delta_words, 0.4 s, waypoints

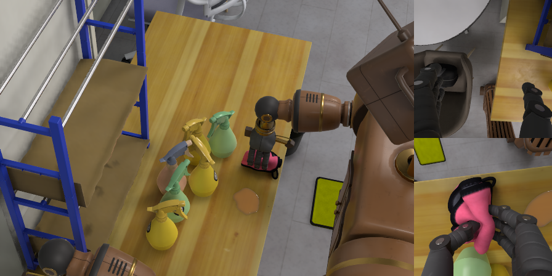R 232 1593 1265, 0 100 0, -29 0 -96, 13, tips 0 -13 143, 23 14 145, 0 18 147, -23 12 145. L -259 1417 669, 0 100 0, 25 0 97, 126, tips 0 76 145, 23 -74 147, 0 -74 147, -23 -74 147. Camera 1640, 3 76 65, 100 -4 0

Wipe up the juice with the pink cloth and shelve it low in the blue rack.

R left 25 down 15 near 41 ccw 1 close 13t500517492i500492497m500486496r500492497 L right 0
